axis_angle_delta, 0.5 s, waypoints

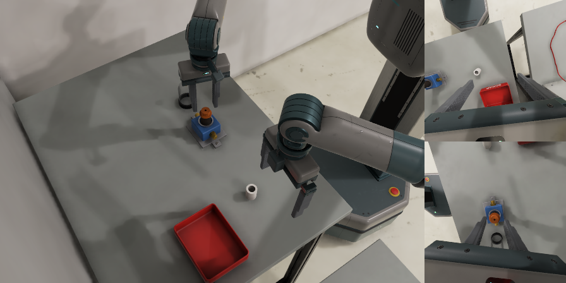R 714 -79 135, 0 0 -100, 98 -18 0, 50. L 687 279 212, 0 0 -100, 0 100 0, 128. Camera 1019 608 1041, -24 -51 -82, -90 44 0

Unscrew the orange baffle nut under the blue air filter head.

right position: -0.2 0.0 -2.5; rotation: -0.01 0.01 -1.00 11.7; gripper: 1.4
left position: 0.0 0.0 0.0; rotation: 0.76 0.00 -0.65 0.1
